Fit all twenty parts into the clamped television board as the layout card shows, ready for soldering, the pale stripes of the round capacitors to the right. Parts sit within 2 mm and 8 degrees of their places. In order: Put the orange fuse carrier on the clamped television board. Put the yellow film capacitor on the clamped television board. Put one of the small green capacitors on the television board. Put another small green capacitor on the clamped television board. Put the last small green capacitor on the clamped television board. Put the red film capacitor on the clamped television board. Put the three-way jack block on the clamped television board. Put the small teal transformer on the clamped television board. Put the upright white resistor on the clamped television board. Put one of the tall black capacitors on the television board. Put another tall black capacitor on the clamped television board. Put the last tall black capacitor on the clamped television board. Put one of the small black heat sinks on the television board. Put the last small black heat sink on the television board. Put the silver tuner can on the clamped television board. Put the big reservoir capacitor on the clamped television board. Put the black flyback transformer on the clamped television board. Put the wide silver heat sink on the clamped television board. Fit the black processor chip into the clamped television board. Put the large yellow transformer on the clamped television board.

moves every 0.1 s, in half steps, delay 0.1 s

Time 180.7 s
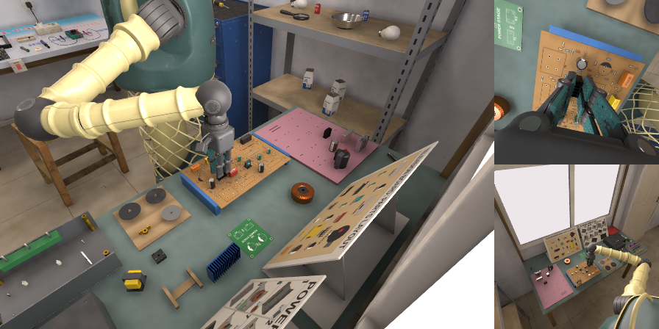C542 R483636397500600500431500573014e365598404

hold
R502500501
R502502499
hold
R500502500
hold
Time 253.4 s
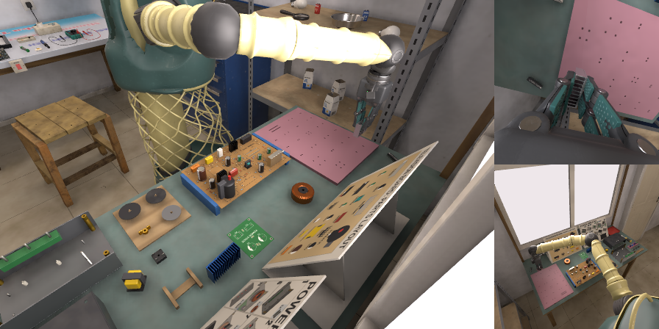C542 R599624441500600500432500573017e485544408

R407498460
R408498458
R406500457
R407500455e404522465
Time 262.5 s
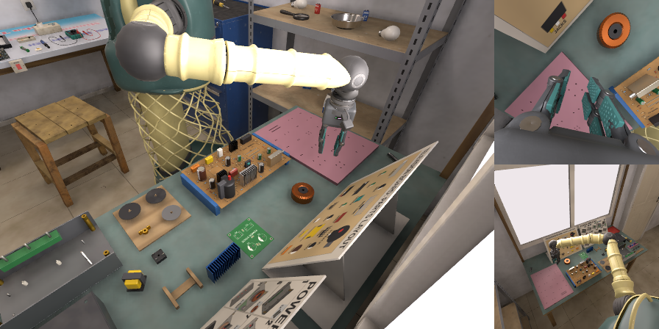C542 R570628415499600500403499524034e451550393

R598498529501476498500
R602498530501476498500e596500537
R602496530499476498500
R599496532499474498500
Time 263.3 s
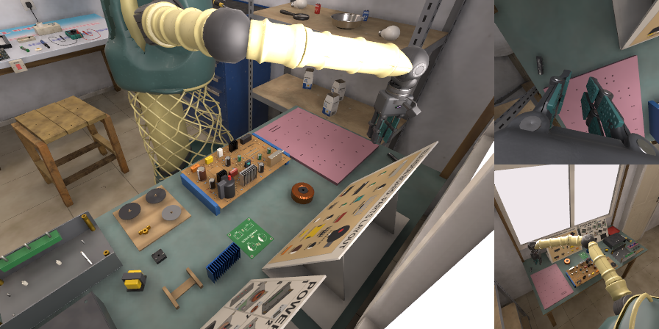C542 R613627428500600500401500487035e493548412

R587500522498478499500
R575504521499480498497
R556508516499484498500
R539516509499488498500
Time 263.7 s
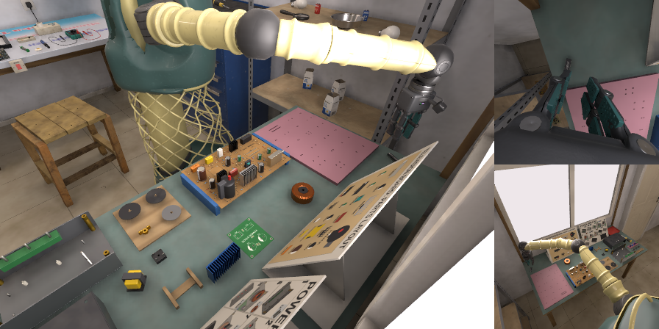C542 R630628433499600500404499471032e511551426

R528528506
R517542505
R509560505
R503570503
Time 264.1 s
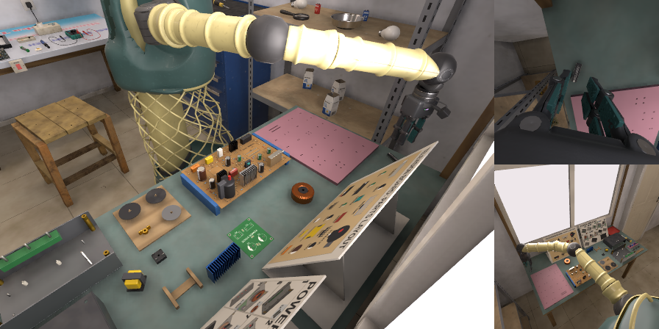C542 R636635434500600500405500468031e517556432

R498568499
R498556499
R498538501
R498522501
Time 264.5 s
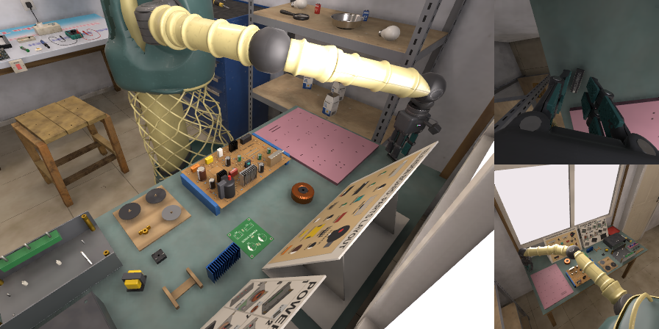C542 R636649434500600500405500468031e519563433

R498510499
hold
hold
hold
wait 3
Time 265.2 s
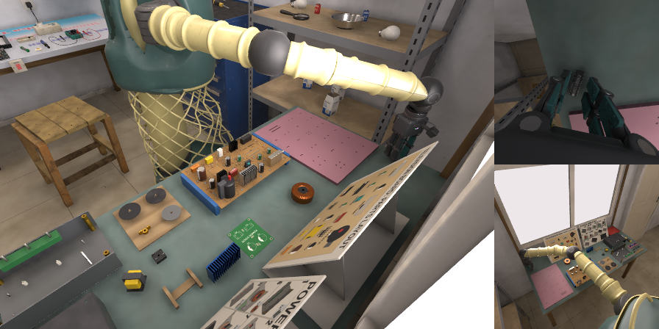C542 R636651434500600500405500468031e519565433

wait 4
R500502500500498500503
R500506500500498500495
R500512500
R501514498500500500494
R501512498
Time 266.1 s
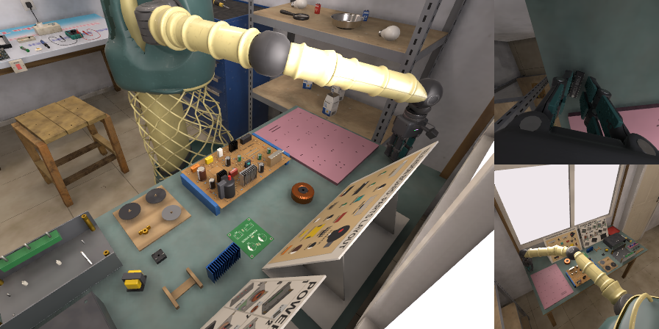C542 R636653434500600500406500467027e519566433

R502508499
hold
R499500502
R499498502500500500485
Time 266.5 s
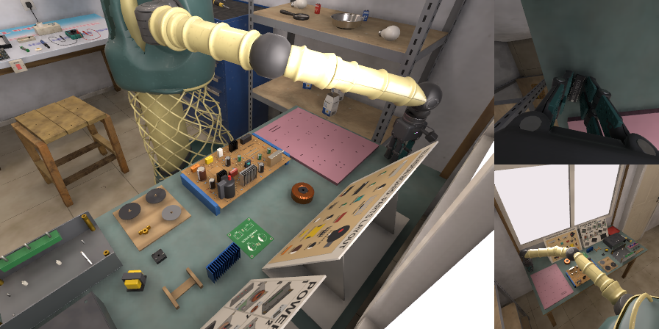C542 R636655433500600500406500467024e519567434

hold
hold
hold
R499500502500500500495
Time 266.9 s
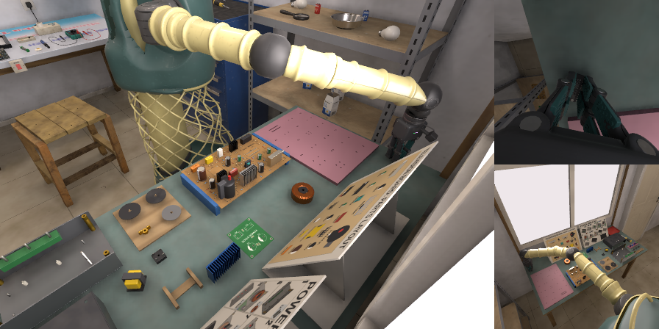C542 R636655433500600500406500467014e519567434

hold
hold
R498492499
R498482499
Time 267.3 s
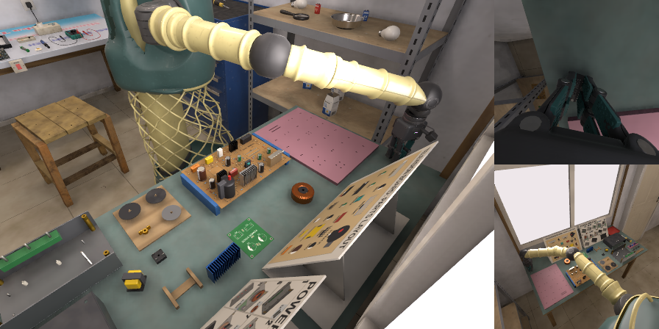C542 R636654433500600500406500467014e519567434

R500468500
R499456502
R499440502
R497430503
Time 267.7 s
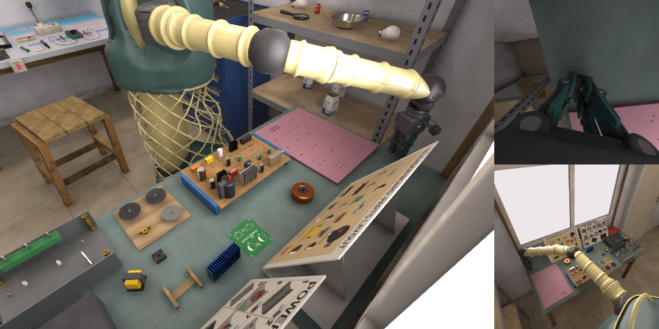C542 R636647433500600500406500467014e519564433

R491430502
R479440502499502502500
R462458502500510500500
R444476501500516500500
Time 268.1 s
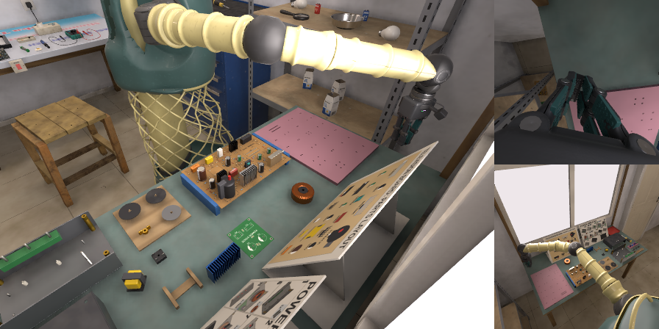C542 R633633434500600499405500469014e515556430

R421490499502520501500
R407498499501524502500
R399500499501526502500
R394500500501528502500
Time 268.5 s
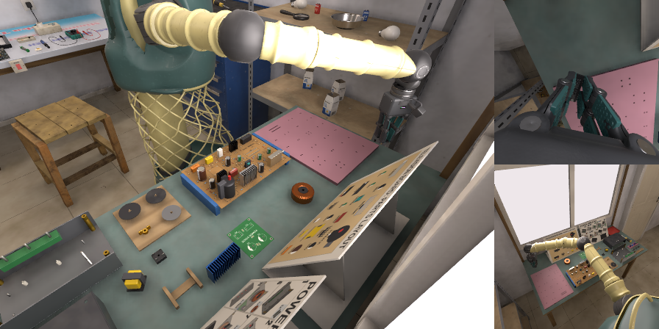C542 R615632433501600499401500484014e501550418

R392500499502528501500
R395498498502528501500
R395498498501528502500e410502452
R394500500501528502500
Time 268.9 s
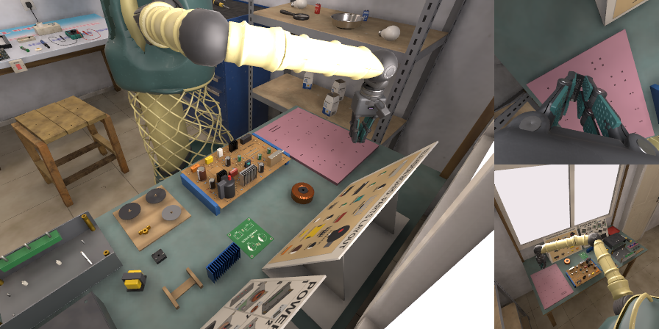C542 R593631433501600499400501505014e481547405

R394500500501528502500
R394498500501526502500
R394500501501526502500
R394502501501528502500
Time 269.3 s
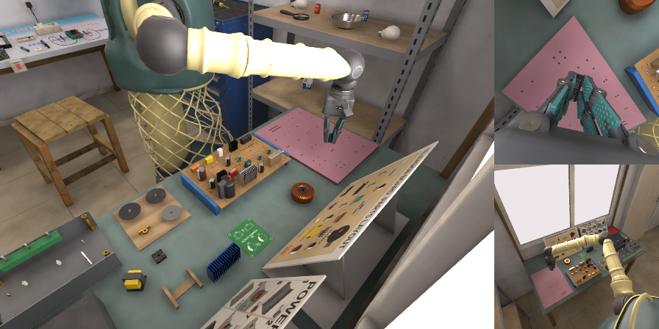C542 R570631433501600500403501525014e461548396

R394502500501528502500
R395500498501528502500
R392498499501528502500
R390500498499528502500
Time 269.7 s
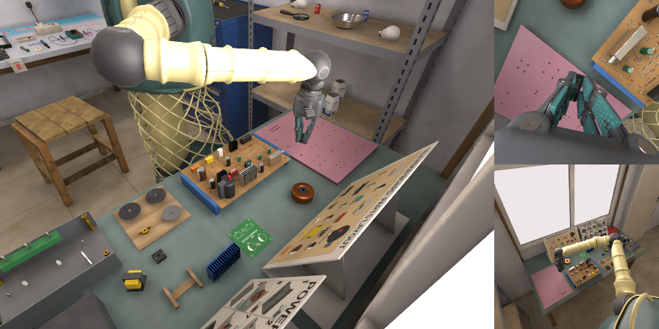C542 R547632432501600500410500544014e439551390

R390502498499528502500
R395502498499528502500
R403500498501526502500
R411500498501522502500
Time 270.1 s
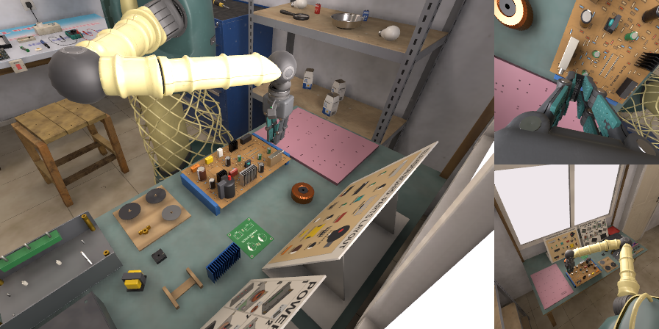C542 R524632432501600500421501562014e415560388

R428504499499520502500
R446512501499516502500
R464518502499510504500
R479524502499506502500
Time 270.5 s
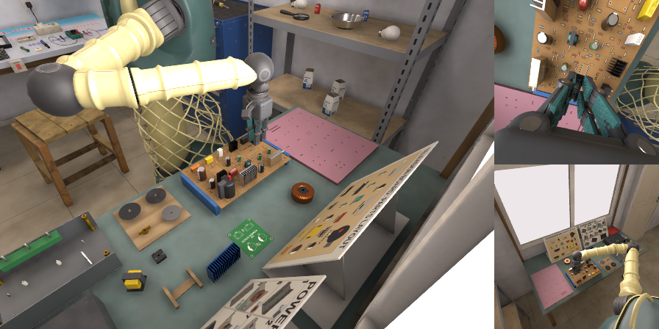C542 R510633432500600500430500571014e398570390

R487534501
R490542499
R496536499
R502522501
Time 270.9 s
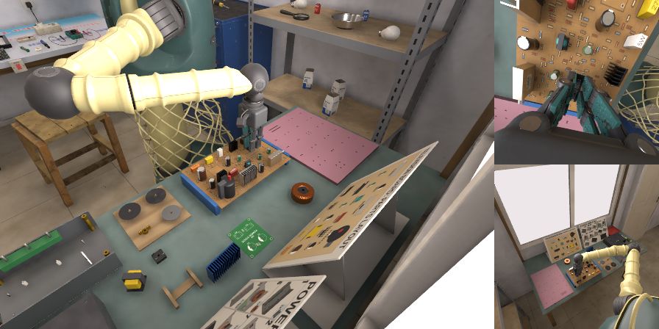C542 R507641432499600500431500573013e395572390

R502508501
R499502502
R499500502
hold
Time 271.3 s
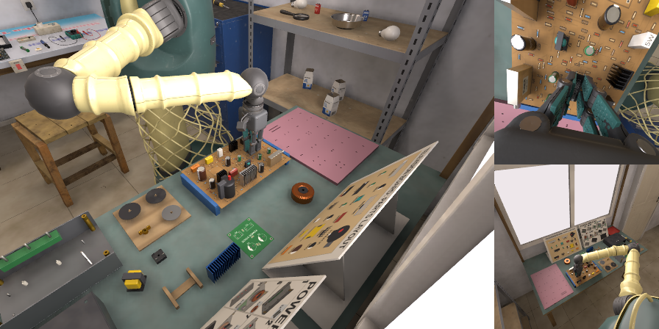C542 R508643432500600500431500573013e395572390

hold
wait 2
R502500501
R502502501
hold
